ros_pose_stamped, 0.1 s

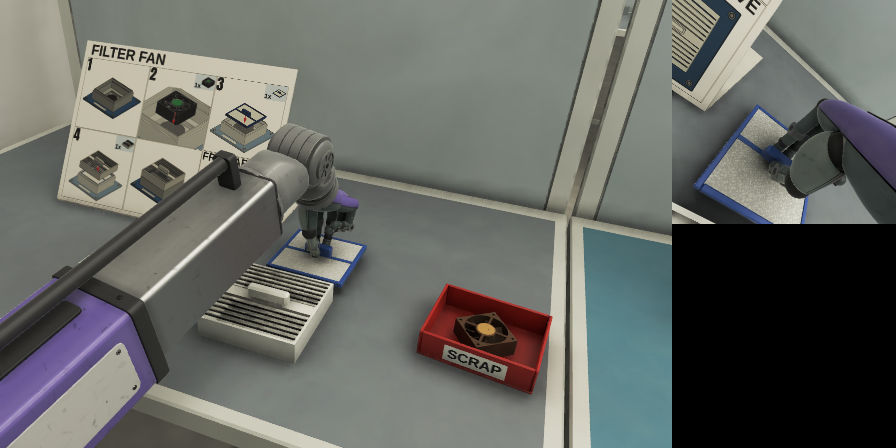R 804 -61 38, 0 0 -100, 100 3 0, 7, tips 15 37 121, 24 59 122, 7 59 122, -8 29 70, -17 30 60. Base. Camera 112 -354 514, 81 31 -50, 38 -92 5
pose: {position: {x: 0.8040, y: -0.0611, z: 0.0384}, orientation: {x: 0.697, y: 0.717, z: 0.001, w: 0.000}}
gripper: {position: 0.0071}
thumb: {thumb_x: 0.0152, thumb_y: 0.0366, thumb_z: 0.1211}
index: {index_x: 0.0238, index_y: 0.0586, index_z: 0.1221}
middle: {middle_x: 0.0067, middle_y: 0.0588, middle_z: 0.1222}
ring: {ring_x: -0.0081, ring_y: 0.0287, ring_z: 0.0697}
little: {little_x: -0.0166, little_y: 0.0304, little_z: 0.0601}
base: {forward: 0.0000, left: 0.0000, turn_left: 0.000}

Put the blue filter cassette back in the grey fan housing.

pose: {position: {x: 0.8042, y: -0.0615, z: 0.0505}, orientation: {x: 0.697, y: 0.717, z: 0.001, w: 0.000}}
gripper: {position: 0.0000}
thumb: {thumb_x: 0.0170, thumb_y: 0.0512, thumb_z: 0.1150}
index: {index_x: 0.0225, index_y: 0.0523, index_z: 0.1204}
middle: {middle_x: 0.0062, middle_y: 0.0509, middle_z: 0.1185}
ring: {ring_x: -0.0081, ring_y: 0.0278, ring_z: 0.0658}
little: {little_x: -0.0165, little_y: 0.0304, little_z: 0.0584}
base: {forward: -0.0001, left: -0.0002, turn_left: 0.000}
